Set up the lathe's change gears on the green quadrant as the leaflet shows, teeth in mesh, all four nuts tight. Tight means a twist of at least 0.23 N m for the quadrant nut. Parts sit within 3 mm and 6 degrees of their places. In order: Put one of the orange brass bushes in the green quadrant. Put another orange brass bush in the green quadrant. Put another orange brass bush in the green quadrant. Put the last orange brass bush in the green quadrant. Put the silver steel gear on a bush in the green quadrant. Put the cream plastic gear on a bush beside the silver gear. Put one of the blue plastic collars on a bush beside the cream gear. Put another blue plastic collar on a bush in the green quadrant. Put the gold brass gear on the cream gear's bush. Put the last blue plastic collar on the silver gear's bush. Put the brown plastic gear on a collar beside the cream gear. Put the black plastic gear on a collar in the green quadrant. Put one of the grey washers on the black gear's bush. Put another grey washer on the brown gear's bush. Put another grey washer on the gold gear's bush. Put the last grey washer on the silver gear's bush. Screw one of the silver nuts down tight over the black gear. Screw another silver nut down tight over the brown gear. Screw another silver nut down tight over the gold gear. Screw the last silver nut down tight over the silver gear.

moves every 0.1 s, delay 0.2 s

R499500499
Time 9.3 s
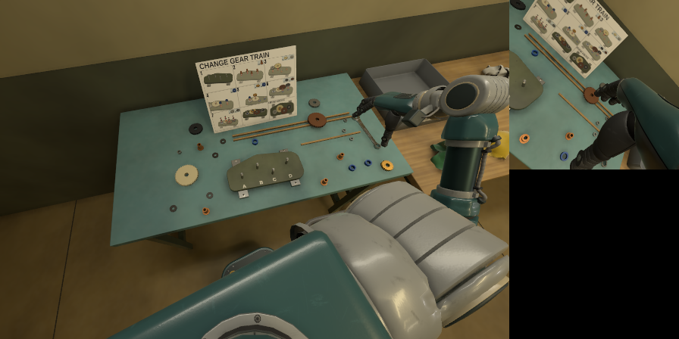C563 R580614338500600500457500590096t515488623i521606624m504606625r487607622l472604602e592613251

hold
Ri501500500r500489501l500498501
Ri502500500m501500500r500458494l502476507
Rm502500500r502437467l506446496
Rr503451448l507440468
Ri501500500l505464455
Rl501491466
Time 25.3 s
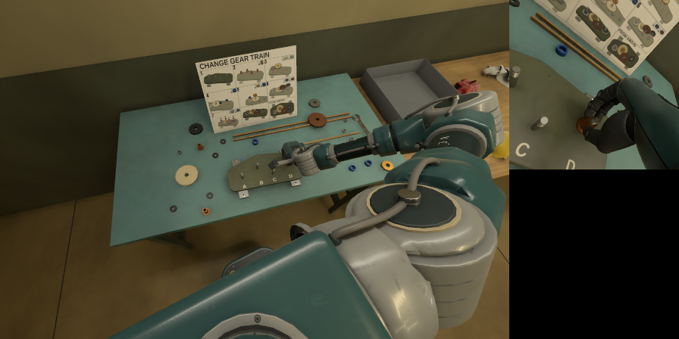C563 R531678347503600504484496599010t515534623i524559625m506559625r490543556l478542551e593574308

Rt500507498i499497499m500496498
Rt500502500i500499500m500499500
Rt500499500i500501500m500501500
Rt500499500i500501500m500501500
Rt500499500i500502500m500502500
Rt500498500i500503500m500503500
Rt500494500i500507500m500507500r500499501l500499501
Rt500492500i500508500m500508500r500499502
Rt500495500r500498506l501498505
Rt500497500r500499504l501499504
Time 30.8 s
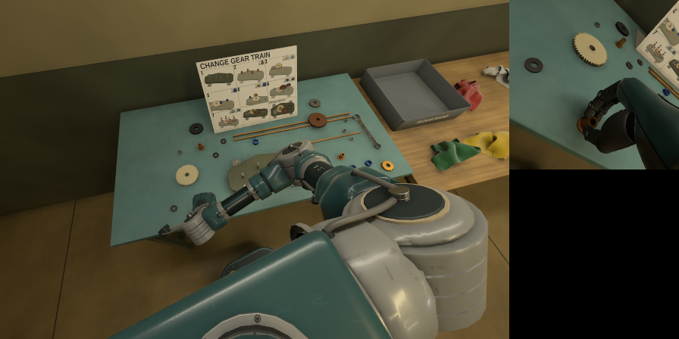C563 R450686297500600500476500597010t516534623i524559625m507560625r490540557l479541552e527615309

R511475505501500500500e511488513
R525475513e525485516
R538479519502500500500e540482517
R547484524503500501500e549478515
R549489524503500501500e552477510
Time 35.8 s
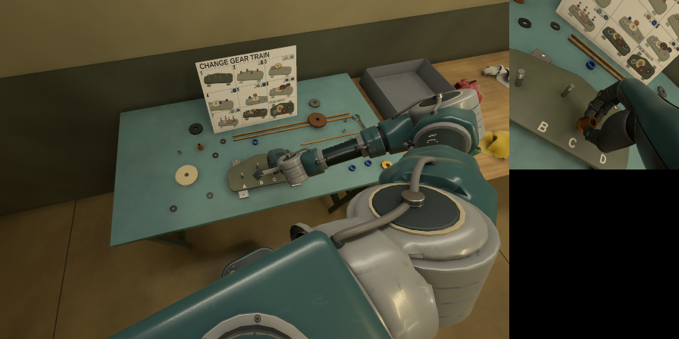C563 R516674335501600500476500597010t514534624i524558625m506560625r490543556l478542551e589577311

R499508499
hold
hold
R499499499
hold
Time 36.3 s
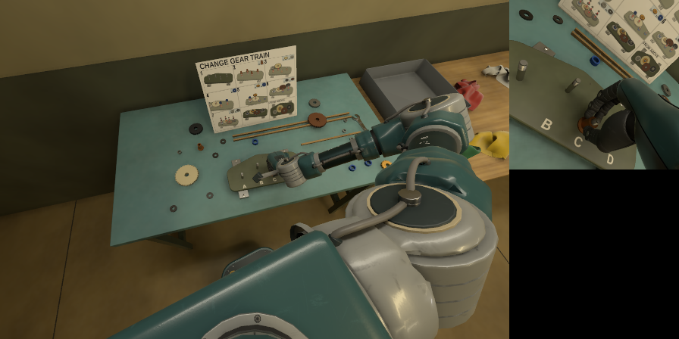C563 R516679335501600500476500597009t515534624i524558624m506560624r490543556l478542551e587580312

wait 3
Rt502510496i499497499
hold
hold
Rt501507498i500498499m500497499
R500500499t500502500i500499500m500499500
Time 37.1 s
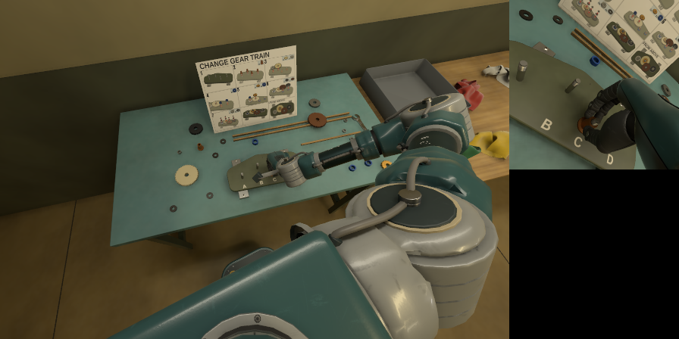C563 R516679335501600500476500597010t515534623i523558624m506560624r490543556l478542551e587580312

R500501499t500499500i500501500m500501500
Rt500499500i500502500m500502500
Rt500499500i500502500m500502500
Rt500498500i500503500m500503500
Rt500495500i500506500m500505500r500499502l500499501
Rt500495500i500506500r500498504l501498503
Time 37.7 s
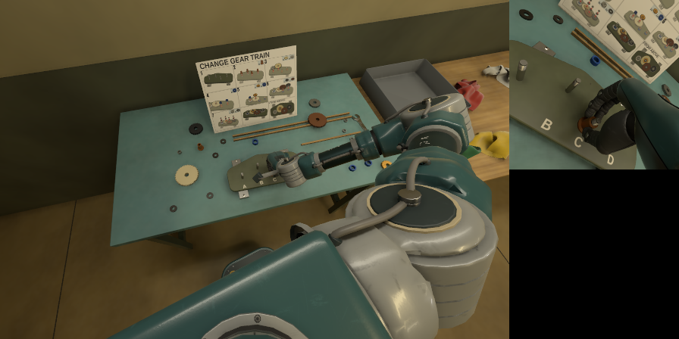C563 R516679335501600500476500597014t515532624i524560625m506562625r490543556l478542551e587580311

R500499498i500505501m501503501r500497504l501498506
Rr500499505
Rm500501500
Rt500499501r500500502l500500502
R499497499r500500502l500500502
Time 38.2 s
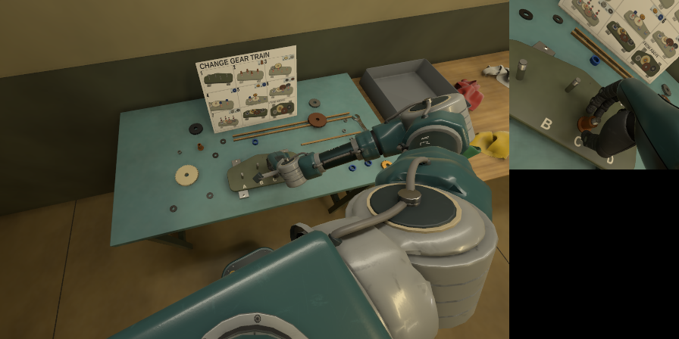C563 R516679335501600500476500597026t515527624i524568625m506567626r490540562l479540557e587580311

R499489499r500500502
R499479499r500500502
R499469499r500500502
R500467498l500499501
R500479498
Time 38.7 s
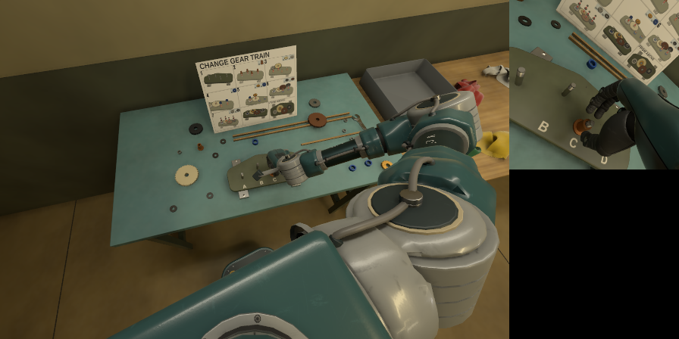C563 R516673335501600500476500597027t515526625i524568626m506567625r490540565l479540559e589578311

R499493498
hold
hold
B501499500
B505494501
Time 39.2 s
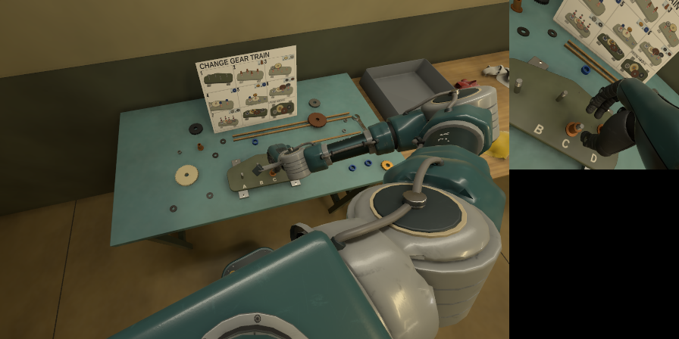C563 R516666335501600500476500597027t515526625i524568626m506567625r490540566l478539560e592573310

B512485504
B520474506
B527466508
B532460509
B534458510
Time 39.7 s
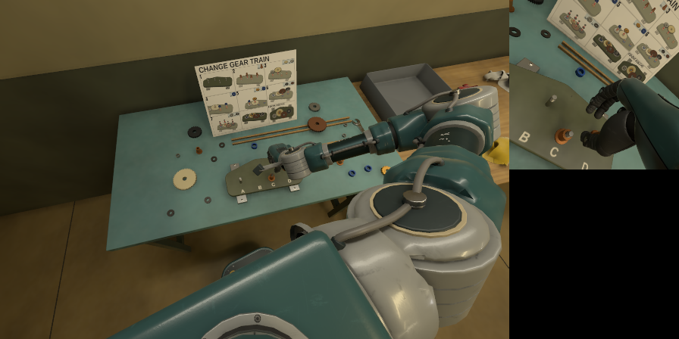C563 R517666336501600500476500597027t515526625i524568626m506567625r490540566l478539560e592573309

B534458510
B531462509
B526468508
B519476506
B511486504
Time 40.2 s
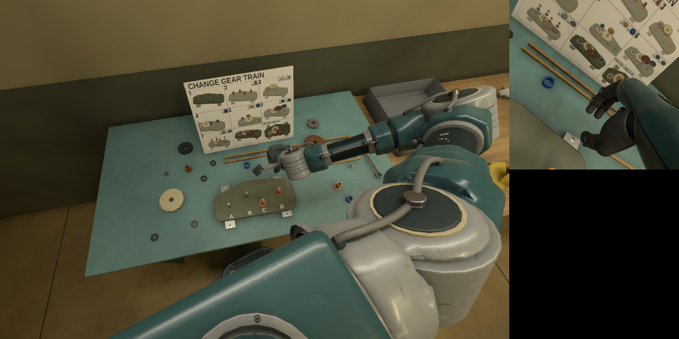C564 R515666334501600500476500597027t515526625i524568626m506567625r490540566l478539560e591573306

hold
hold
hold
hold
hold
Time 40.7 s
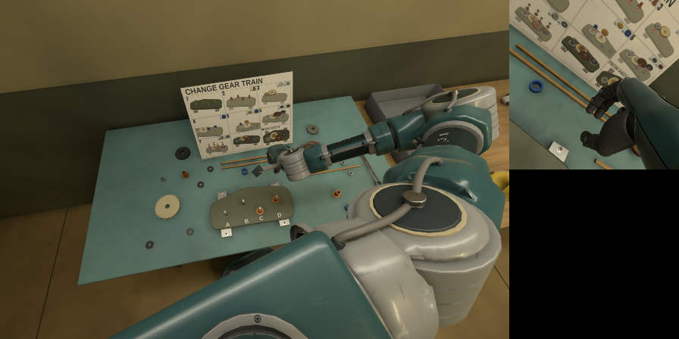C563 R515666334501600500476500597027t515526625i524568626m506567625r490540566l478539560e592573310

hold
hold
hold
hold
hold
